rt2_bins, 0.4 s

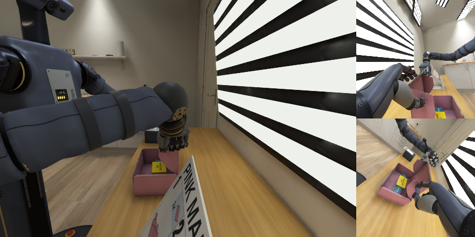R 504 -172 161, 1 14 -99, 7 99 14, 0, tips 33 78 94, 28 109 122, 5 40 64, -10 37 59, -22 37 55. L 499 87 202, -22 -83 -51, -41 55 -72, 61, tips 15 -9 124, 21 -86 126, 4 -85 125, -13 -86 122, -28 -88 109. Base. Camera 523 -605 376, 1 98 -22, 100 -1 2

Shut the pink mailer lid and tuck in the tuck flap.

0 120 127 123 128 128 128 255 128 128 128 129 129 127 128 128 128 128 128 128 128 128 128 115 128 123 130 103 129 95 128 129 129 128 128 128 128 128 128 128 128 128 128 128 128 128 128 128
